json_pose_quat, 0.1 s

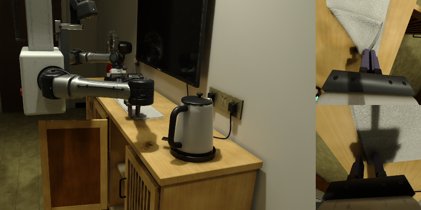R 420 -138 808, 0 0 -100, 100 0 0, 28. L 452 282 860, 0 -34 -94, -100 0 0, 3. Base. Camera -22 -1497 1285, 37 88 -28, 93 -37 5
{"right": {"position": [0.420, -0.138, 0.808], "rotation": [0.000, -0.708, -0.706, 0.001], "gripper": 0.028}, "left": {"position": [0.452, 0.282, 0.860], "rotation": [0.124, 0.698, -0.695, 0.123], "gripper": 0.003}, "base": [0.000, 0.000, 0.000]}

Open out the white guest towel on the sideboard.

{"right": {"position": [0.420, -0.138, 0.799]}, "left": {"position": [0.451, 0.282, 0.860], "gripper": 0.001}}
